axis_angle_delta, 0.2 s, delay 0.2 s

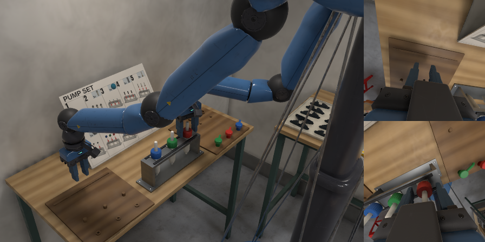R 430 -4 932, 0 -1 -100, -26 -97 1, 58. L 573 394 887, 0 0 -100, 0 -100 0, 30. Base. Camera -261 859 1710, 53 -64 -55, -76 -65 2

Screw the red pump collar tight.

right position: 0.1 -0.1 0.0; rotation: 0.00 0.00 1.00 28.3
left position: 0.0 0.0 0.0; rotation: 0.20 -0.98 0.10 0.1
base: 0.0 0.0 0.0
